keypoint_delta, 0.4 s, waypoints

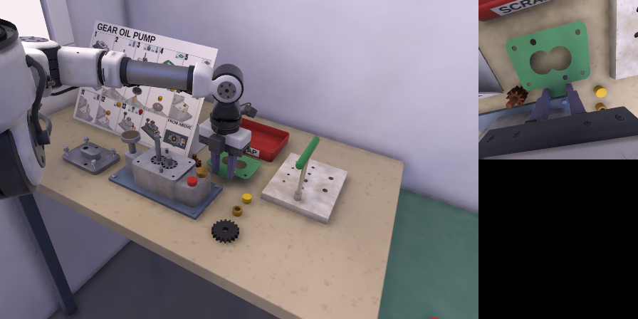R -4 482 628, 0 100 0, 88 0 -48, 31. Base. Camera 517, 4 58 81, 100 -7 0

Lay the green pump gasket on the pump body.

R483384491504500499496501503
